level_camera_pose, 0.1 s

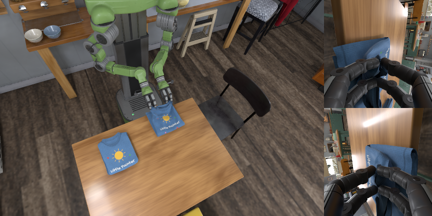R 4 1129 659, 37 49 -79, -21 87 44, 0, tips 19 -10 145, 18 6 143, -18 7 144, -18 -8 145. L 120 1128 714, 38 48 -79, 21 -88 -43, 0, tips 19 10 145, 18 -5 142, -18 -6 144, -18 4 143. Base. Camera 1205, 6 86 50, 100 -6 0
R501782415537549421479587544000t500500500i500500500m500500500r500500500 L530782429538548421521412457000t500500500i500500500m500500500r500500500 B500500500

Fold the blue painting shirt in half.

R500785417538546420480589541000t500522487i500472482m500471481r500531480 L529785431539545420519411459000t500476487i500528483m500529481r500473481
